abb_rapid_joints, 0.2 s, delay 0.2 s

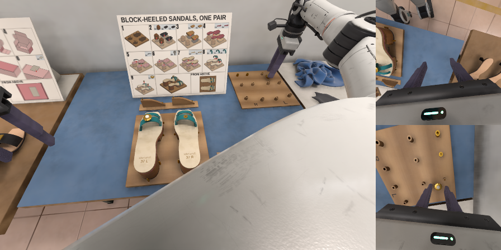R joints 82 62 -80 26 -95 88 -80, 444 -697 40, 0 0 -100, 70 -71 0, 40. L joints 110 43 -101 101 105 -90 52, 456 202 158, 0 0 -100, 7 100 0, 76. Torso joints 356. Head -31 55. Camera 132 -38 465, 49 -30 -82, -52 -85 0
T_ROB_R: MoveAbsJ [81.8,61.8,-79.6,26.5,-94.7,87.9,-80.1], vmax, fine, tool0;
T_ROB_R: g_MoveTo 39.7;
T_ROB_L: MoveAbsJ [110.4,43.5,-101.2,101.2,105.2,-90.4,52.5], vmax, fine, tool0;
T_ROB_L: g_MoveTo 76.3;
Set_torso [356.4];
Set_head [-31.5,54.9];

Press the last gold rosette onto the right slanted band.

T_ROB_R: MoveAbsJ [80.7,61.4,-79.4,25.7,-94.2,87.0,-80.5], vmax, fine, tool0;
Set_head [-31.3,54.9];
